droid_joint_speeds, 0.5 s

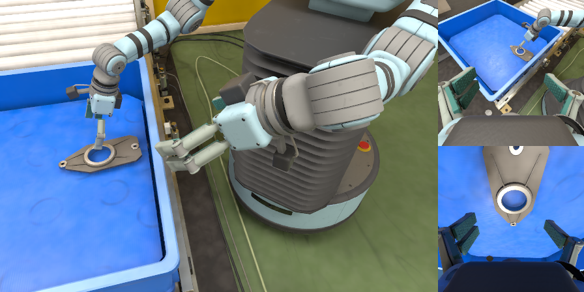R joints 15 32 67 20 -66 -150, 429 -485 387, 30 -24 -92, 63 78 0, 120. L joints 59 -13 55 46 -98 -66, 525 -74 686, 0 -80 -60, -100 0 0, 120. Torso joints 5. Camera 799 131 1011, -59 -34 -73, -51 86 1

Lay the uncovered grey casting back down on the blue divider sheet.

[-0.06, 0.31, 0.51, 0.26, -0.43, 0.16, 0.00, 0.00, 0.00, 0.00, 0.00, 0.00, 0.00, 0.00, 0.000]
